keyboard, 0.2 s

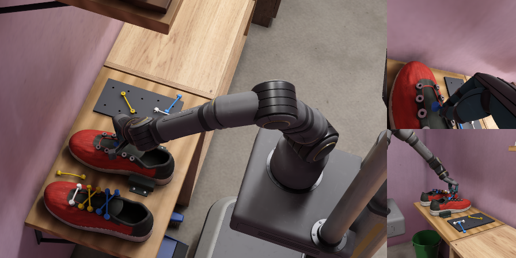R -31 1411 869, -1 100 4, -42 -4 91, 0, tips 14 32 105, 15 44 106, 6 37 57. Base. Camera 1515, 9 84 54, 99 -11 0

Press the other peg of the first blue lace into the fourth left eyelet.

> d7 r5 s12 k4 q12 l3
